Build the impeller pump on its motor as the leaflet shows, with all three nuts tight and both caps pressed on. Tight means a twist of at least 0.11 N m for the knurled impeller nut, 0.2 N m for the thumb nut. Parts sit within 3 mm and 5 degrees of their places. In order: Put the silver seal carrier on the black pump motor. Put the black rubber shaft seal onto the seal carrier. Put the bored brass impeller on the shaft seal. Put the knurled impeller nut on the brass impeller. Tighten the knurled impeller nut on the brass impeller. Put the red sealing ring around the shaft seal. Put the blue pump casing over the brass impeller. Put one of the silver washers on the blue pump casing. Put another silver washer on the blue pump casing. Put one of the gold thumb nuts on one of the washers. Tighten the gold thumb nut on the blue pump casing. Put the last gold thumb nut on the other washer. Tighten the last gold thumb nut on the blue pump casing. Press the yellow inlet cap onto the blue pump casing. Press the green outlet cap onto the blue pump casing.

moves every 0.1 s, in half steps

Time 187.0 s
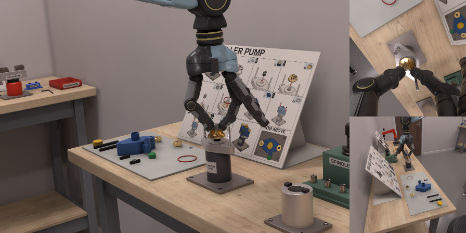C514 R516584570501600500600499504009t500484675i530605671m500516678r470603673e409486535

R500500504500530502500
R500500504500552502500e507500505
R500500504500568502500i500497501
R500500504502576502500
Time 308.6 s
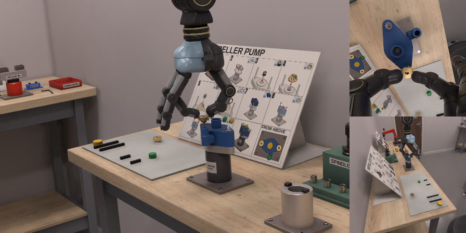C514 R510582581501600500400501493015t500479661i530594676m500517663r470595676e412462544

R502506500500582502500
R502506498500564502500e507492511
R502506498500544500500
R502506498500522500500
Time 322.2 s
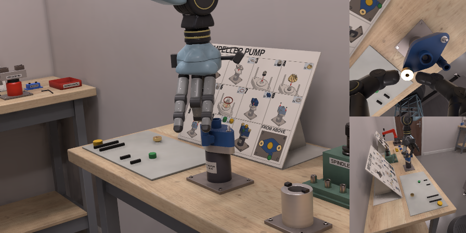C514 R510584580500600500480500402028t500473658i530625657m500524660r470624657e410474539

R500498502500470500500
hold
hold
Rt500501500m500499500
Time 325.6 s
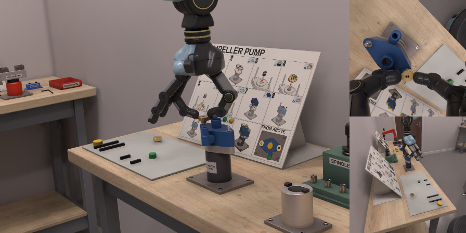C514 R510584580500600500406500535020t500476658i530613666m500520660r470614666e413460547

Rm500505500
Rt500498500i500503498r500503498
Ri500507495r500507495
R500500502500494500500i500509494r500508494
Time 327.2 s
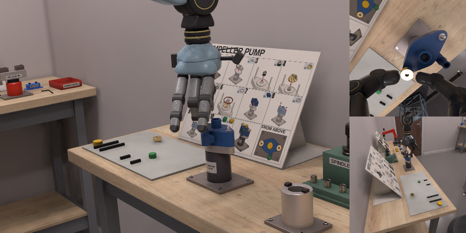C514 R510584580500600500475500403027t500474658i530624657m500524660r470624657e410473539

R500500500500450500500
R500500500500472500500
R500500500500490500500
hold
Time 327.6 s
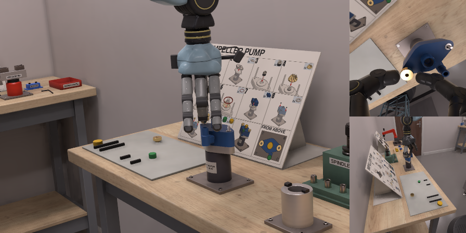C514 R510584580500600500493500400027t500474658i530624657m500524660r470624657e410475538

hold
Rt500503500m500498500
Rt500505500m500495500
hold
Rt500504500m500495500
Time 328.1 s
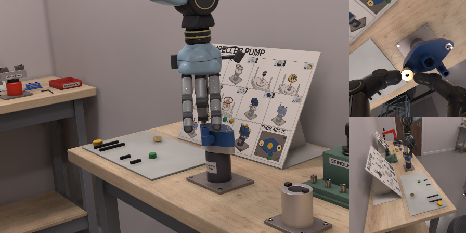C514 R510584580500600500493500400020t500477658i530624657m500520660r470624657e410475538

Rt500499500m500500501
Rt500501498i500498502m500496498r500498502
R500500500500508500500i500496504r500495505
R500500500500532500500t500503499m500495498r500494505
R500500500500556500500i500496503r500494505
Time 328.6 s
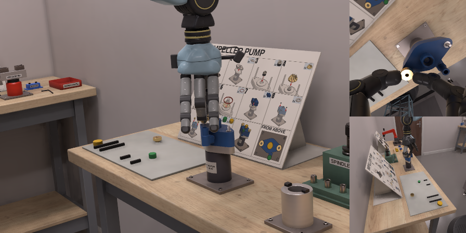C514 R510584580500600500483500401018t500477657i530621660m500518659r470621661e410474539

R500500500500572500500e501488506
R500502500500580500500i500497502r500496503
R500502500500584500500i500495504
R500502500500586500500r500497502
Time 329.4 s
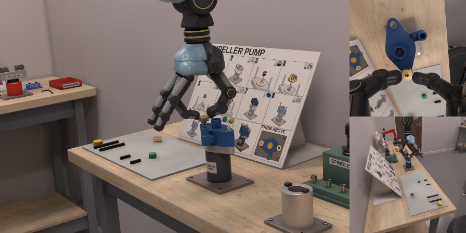C514 R510584580500600500402501481017t500478657i530614666m500518659r470614666e412465543

R500500500500584500500
R502502500500568500500
R502502500500548502500
R502500500500524502500
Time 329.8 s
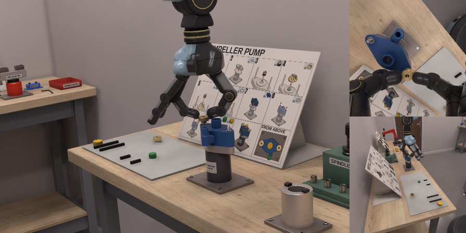C514 R510584580500600500405500531017t500478657i530614666m500518659r470614666e413461546

R502502500500508500500
Rt500503499m500495499
Rm500495498r500499501
Ri500499500m500496499
Rt500501500i500499500m500498500
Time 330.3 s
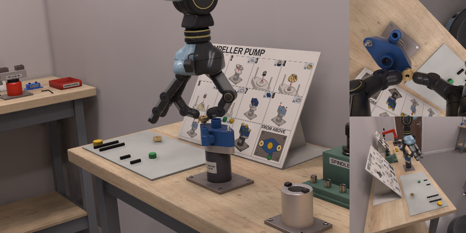C514 R510584580500600500406500535017t500478658i530613666m500519659r470613666e413460547

Rt500499500i500501500m500501500r500500499
Rr500501499
Rt500498500m500501500r500501499
Rt500498500m500502500
R500500500t500496500m500504501
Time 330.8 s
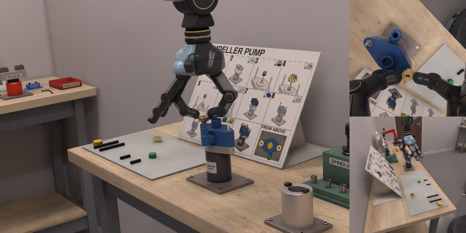C514 R510584580500600500406500535019t500477658i530614666m500520659r470614665e413460547

Rt500497500
Ri500502498r500503498
Ri500506495r500507495
R500500500500496500500i500508493m500501500r500508494
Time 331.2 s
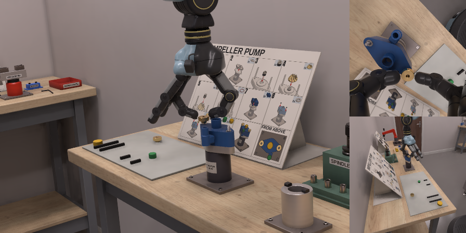C514 R510584580500600500406500534025t500474657i530616664m500523660r470617663e413460547

R500500500500476500500i500507494r500507494
R500500500500450500500i500505496
R498500500500430500500i500503497r500503497e492526483
R498500500500418500500
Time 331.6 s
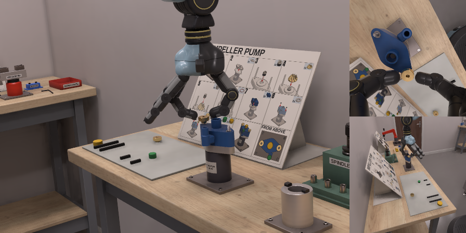C514 R510584580500600500400500503026t500474658i530625657m500524660r470623658e412463545

R498500500500414500500
R500500502500414500500
R500500502500414500500i500503497
R500500500500412500500i500503497
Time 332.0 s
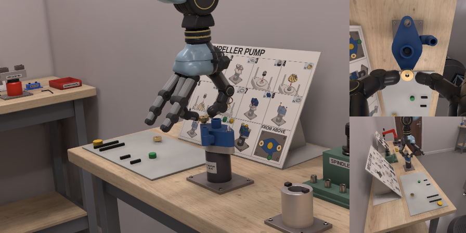C514 R510584580500600500418500443026t500474658i530619662m500524660r470624657e411469542

R500500500500412498500i500503497
R500500502500416498500i500503497
R498500500500418500500i500503497e495526486
R500500500500430500500i500504496
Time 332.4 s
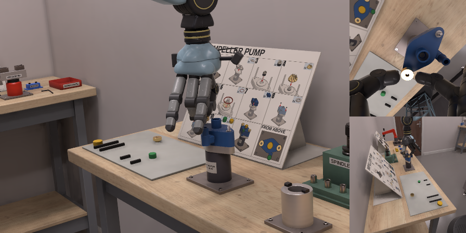C514 R510584581500600500467500405026t500474658i530616664m500524660r470624657e410473539

R500500500500448500500
R500500502500470500500i500506495
R500500502500488500500
hold
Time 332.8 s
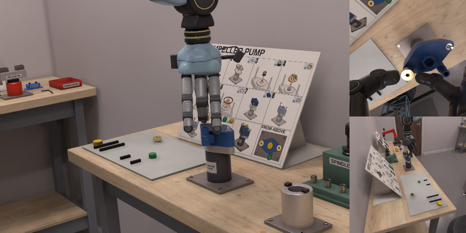C514 R510584580500600500493500400026t500474658i530617664m500524660r470624657e409475538

Ri500505496
Rt500501500i500507494
Rt500504500m500496500
Rt500505500m500495500
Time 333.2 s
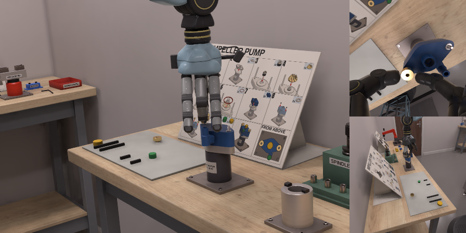C514 R510584580500600500493500400025t500475658i530623658m500523660r470624657e409475538

hold
Rt500503500m500496500
Rt500500499m500497499r500500501
Rt500501499i500497502m500495498r500496503
R500500500500518500500t500502498i500496504m500494497r500494505
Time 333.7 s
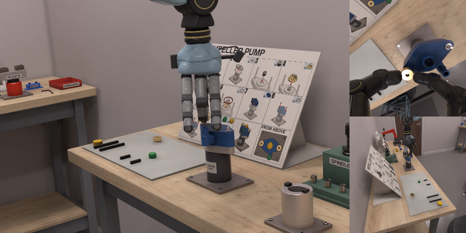C514 R510584580500600500493500400018t500478657i530624658m500519660r470624658e409475538

R500500500500542500500i500496504m500495498r500493506
R498500500500562500500t500503499i500494505
R498500500500576500500i500497502r500494504
R500500500500582500500t500504499i500498501m500495498r500494504
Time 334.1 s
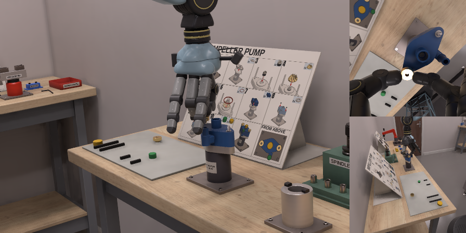C514 R510584580500600500453500412017t500478657i530615665m500518659r470616664e410472539

R500502500500586500500i500501499m500494498r500494504e505484510
R500502500500588500500t500505498i500502498m500493497r500495504
R500502498500588500500i500502498m500492497r500495504
R502502498500586502500t500506497i500502498m500491496r500495503
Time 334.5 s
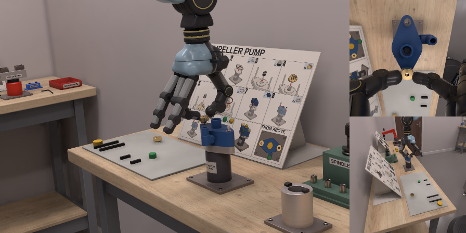C514 R510584581501600500410501457017t500478658i530610669m500518659r470610669e411467542

R502502498500586502500i500503498r500496502
R502502498500588500500t500507497i500503498m500490496r500496502
R500502498498578500500m500489495r500495503
R500502498500560500500t500507497i500499500m500488495r500494503e505488510
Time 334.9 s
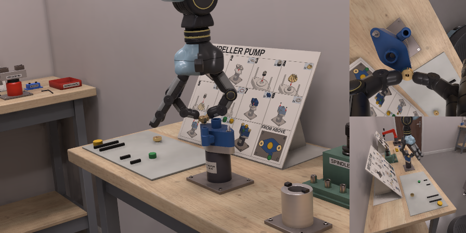C514 R510584581500600500402500517017t500478657i530612668m500518659r470604672e413462546

R500502498500538500500
R500502498500518500500t500508496i500497502m500486494r500495502
Ri500493504r500496502
hold
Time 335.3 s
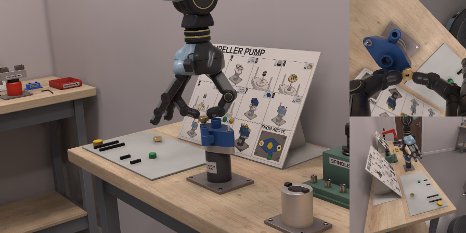C514 R510584581500600500406500535017t500478658i530608670m500518660r470598675e413461547

hold
Rt500505498i500500501m500492497
Rt500501500i500503498m500499500r500501499
Rt500499500m500501500
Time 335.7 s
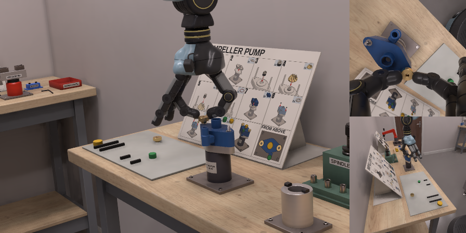C514 R510584581500600500406500535017t500478658i530606672m500518660r470596675e413461547

Ri500504497
Rt500498500i500506496m500501500
Rt500498500m500502500
Rt500496500i500504498m500505500
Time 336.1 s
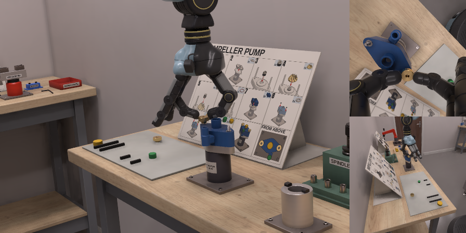C514 R510584580500600500406500535019t500477658i530604673m500520659r470597675e413461547

hold
R500500500i500509494r500507497
Ri500510492r500517491
R500500500500488500500i500511491r500519488
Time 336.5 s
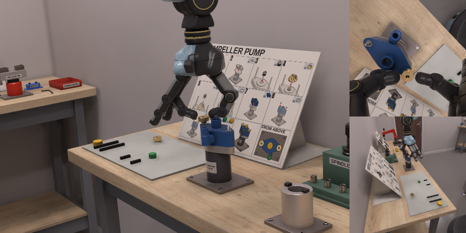C514 R510584580500600500406500535027t500474657i530612667m500524659r470605671e413461546

R500500500500466500500i500511491r500517488
R500500500500442500500i500509493r500511491
R498500502500424500500i500506495r500507494
R498498500500416500500r500504497
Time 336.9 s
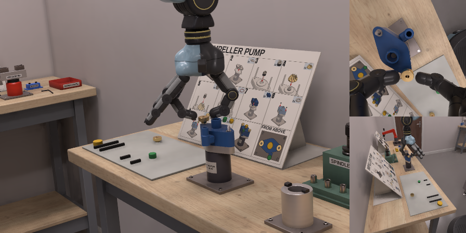C514 R510584580500600500400500497027t500473658i530624657m500524659r470622659e412464544

R500498502500414500500
R500500500500414500500i500503497r500501499
R500500502500414500500e492530483
R500500500500416500500
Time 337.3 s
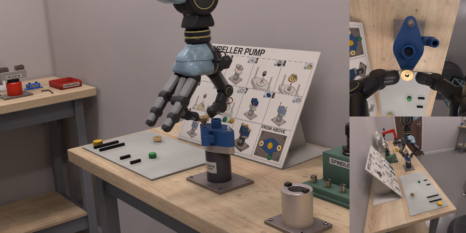C514 R510584580500600500422500438027t500473658i530622660m500524659r470624657e411469541

R500500500500416500500
R500500500500416500500
R500500502500420500500
R500500500500436500500
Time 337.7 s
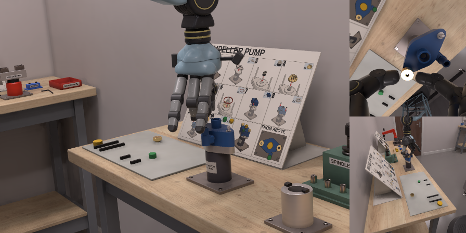C514 R510584580500600500471500404027t500473658i530622659m500524659r470624657e410474539

R500500500500454500500
R498500500500476500500
R498500500500492500500
hold
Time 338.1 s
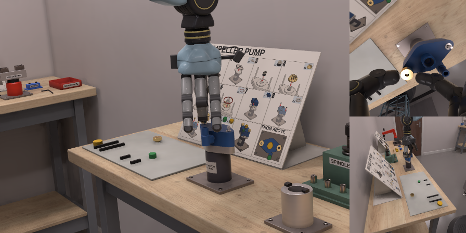C514 R510584580500600500493500400027t500473658i530622659m500524659r470624657e409475538

hold
Rt500504500i500503497m500497500
Rt500505500m500496500
hold
Rt500504500i500503497m500496500
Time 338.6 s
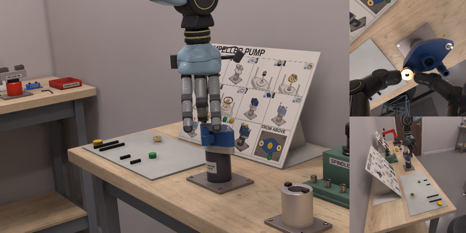C514 R510584580500600500493500400019t500477658i530621660m500520659r470624657e410475538

Rt500498500m500496500
Rt500500499i500503498m500498499r500499501
Rt500501498i500501499m500497498r500497503
Rt500503499i500499501m500496498r500496504
R500500502500514500500i500496503r500494505
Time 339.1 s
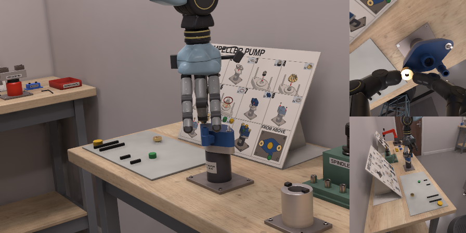C514 R510584580500600500493500400018t500477657i530622659m500519659r470622659e409475538

R500500500500536500500r500492506
R500500500500558500500i500497502
R500500500500574500500i500495503r500496503e503488506
R502500500500582500500t500503499m500496499
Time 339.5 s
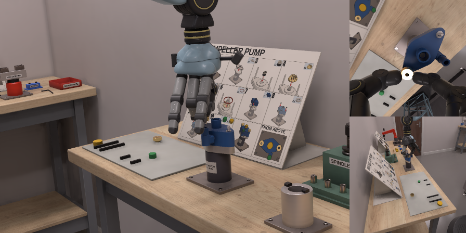C514 R510584580500600500456500410018t500477657i530617663m500518659r470615665e410473539

R502500500500586500500
R500500500500588500500
R500502500500588500500
R500502498500586500500
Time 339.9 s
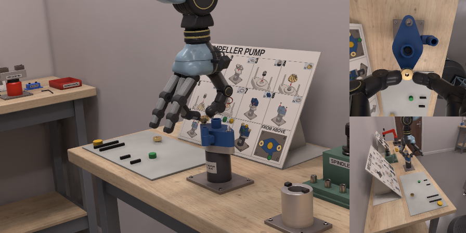C514 R510584581500600500411500454018t500478657i530613665m500518659r470614665e411468542

R500502498500586500500e507480513
R502502498500588500500
R502502496500582500500
R500502498500564500500
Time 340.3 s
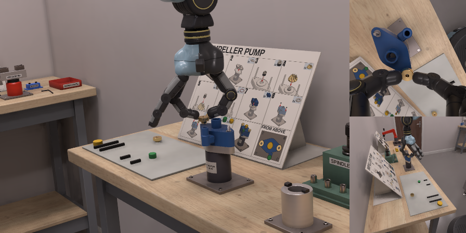C514 R510584580500600500401500515017t500478657i530613665m500518659r470614665e412463545

R500502500500542500500
R502502500500520502500
hold
R502502500500500500500
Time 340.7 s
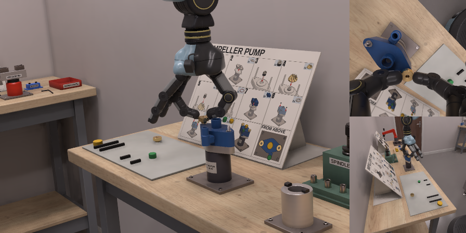C514 R510584580500600500406500535017t500478657i530613665m500519659r470614665e413461547

Ri500500501
hold
Rt500501499m500497499
Rt500501500i500499500m500499500
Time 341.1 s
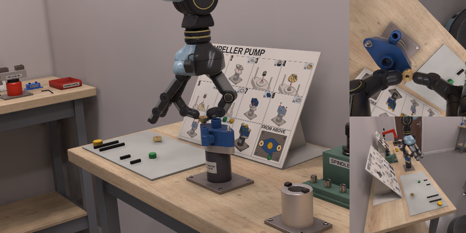C514 R510584580500600500406500535017t500479657i530613666m500519659r470614665e413461546

Rt500499500i500501499m500501500
Ri500500499
Rt500498500m500501500
Rt500498500m500502500
Rt500496500m500504501
Rt500497500
Ri500503498r500502498
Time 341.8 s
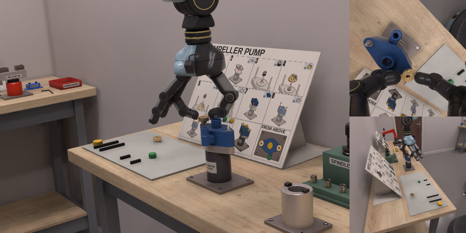C514 R510584580500600500406500534024t500475657i530613665m500523659r470614665e413461546

Ri500507495r500506495
R498498500500492500500i500507495r500508494
R498498500500470500500i500507495r500507495
R498500500500446500500i500505496r500505496
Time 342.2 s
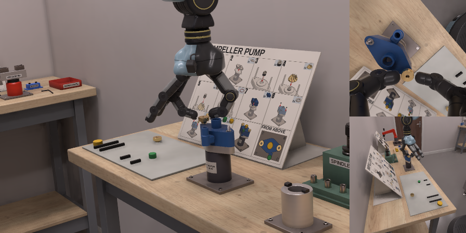C514 R510584580500600500403500526026t500474657i530621660m500523660r470622659e413462546

R500500500500428500500e492526481
R500500500500418500500i500502498
R500500502500414500500r500501499
R500500500500412500500
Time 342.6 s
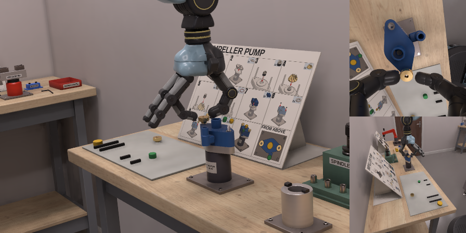C514 R510584580500600500405500469026t500474657i530624657m500523660r470624657e411467542

R500500502500412500500
R498502500500414500500
R500500502500414500500
R500500502500416500500e493526487
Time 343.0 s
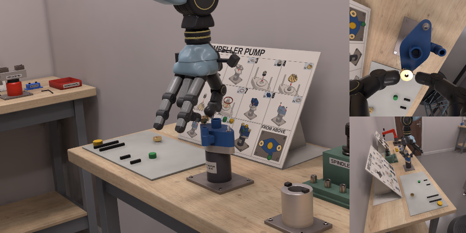C514 R510584580500600500443500418026t500474657i530624657m500523660r470624657e410471540

R500500502500418500500
R500500500500434500500
R500498500500452500500
R498500500500474500500
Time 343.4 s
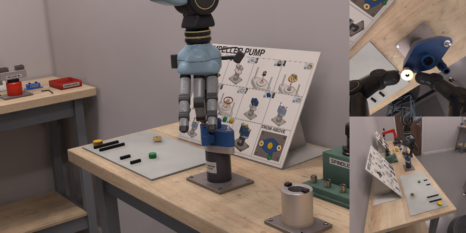C514 R510584580500600500489500401026t500474657i530624657m500523660r470624657e410475538

hold
R500500500
R500498500500500500500
hold
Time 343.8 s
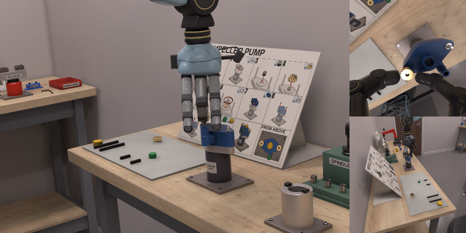C514 R510584580500600500493500400026t500474657i530624657m500523660r470624657e410475538

R500500500
Rt500501500m500499500
Rt500505500m500496500
hold
Rm500495500
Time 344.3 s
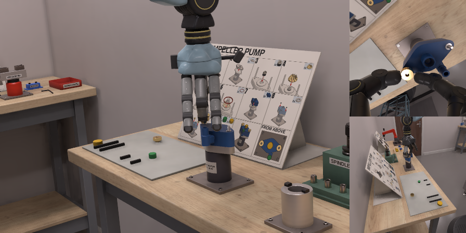C514 R510584580500600500493500400020t500477657i530624657m500521660r470624657e410476538

Rt500498500m500500501
Rt500501499i500498502m500496498r500498502
R500500500500502500500i500496504r500495505
R500500500500522500500t500503499i500494505m500495498r500493506
R500500500500546500500i500492506m500496499
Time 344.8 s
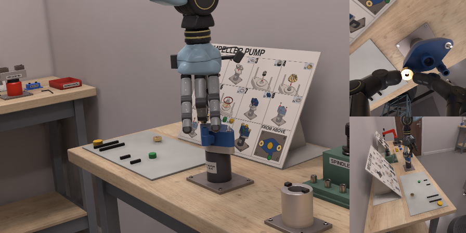C514 R510584580500600500487500401018t500477657i530621660m500518659r470620661e410475538

R500500500500568500500r500498502
R500500500500578500500i500496503r500497502
R500500500500584500500e503484508
R500502500500586500500i500498502r500499501
